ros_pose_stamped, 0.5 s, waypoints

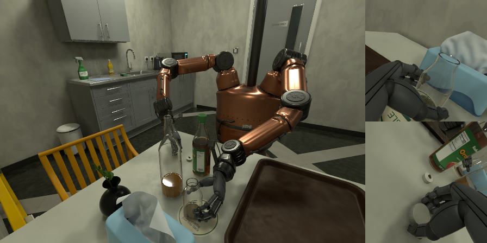R 530 -167 12, 0 0 -100, 50 87 0, 38, tips 13 14 104, 18 68 106, 3 62 105, -10 63 102. L 759 68 53, 72 -60 -34, -64 -77 0, 59, tips 13 -4 104, 17 -72 105, 4 -78 105, -10 -80 102. Camera 1037 244 426, -75 -54 -39, -58 82 -3
right_pose: {position: {x: 0.5300, y: -0.1672, z: 0.0123}, orientation: {x: -0.259, y: -0.966, z: -0.001, w: 0.000}}
right_gripper: {position: 0.0384}
right_thumb: {thumb_x: 0.0129, thumb_y: 0.0139, thumb_z: 0.1044}
right_index: {index_x: 0.0175, index_y: 0.0676, index_z: 0.1057}
right_middle: {middle_x: 0.0034, middle_y: 0.0622, middle_z: 0.1052}
right_ring: {ring_x: -0.0104, ring_y: 0.0634, ring_z: 0.1022}
left_pose: {position: {x: 0.7588, y: 0.0684, z: 0.0528}, orientation: {x: 0.769, y: -0.280, z: 0.541, w: 0.197}}
left_gripper: {position: 0.0590}
left_thumb: {thumb_x: 0.0128, thumb_y: -0.0035, thumb_z: 0.1044}
left_index: {index_x: 0.0174, index_y: -0.0724, index_z: 0.1052}
left_middle: {middle_x: 0.0036, middle_y: -0.0778, middle_z: 0.1053}
left_ring: {ring_x: -0.0104, ring_y: -0.0795, ring_z: 0.1025}

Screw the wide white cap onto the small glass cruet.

right_pose: {position: {x: 0.5299, y: -0.1676, z: 0.0116}, orientation: {x: -0.259, y: -0.966, z: 0.000, w: 0.000}}
right_gripper: {position: 0.0336}
right_thumb: {thumb_x: 0.0130, thumb_y: 0.0138, thumb_z: 0.1045}
right_index: {index_x: 0.0175, index_y: 0.0571, index_z: 0.1057}
right_middle: {middle_x: 0.0033, middle_y: 0.0614, middle_z: 0.1055}
right_ring: {ring_x: -0.0103, ring_y: 0.0538, ring_z: 0.1022}
left_pose: {position: {x: 0.7588, y: 0.0683, z: 0.0526}, orientation: {x: 0.769, y: -0.280, z: 0.540, w: 0.197}}
left_gripper: {position: 0.0501}
left_thumb: {thumb_x: 0.0123, thumb_y: -0.0063, thumb_z: 0.1044}
left_index: {index_x: 0.0179, index_y: -0.0701, index_z: 0.1052}
left_middle: {middle_x: 0.0037, middle_y: -0.0682, middle_z: 0.1053}
left_ring: {ring_x: -0.0104, ring_y: -0.0718, ring_z: 0.1025}
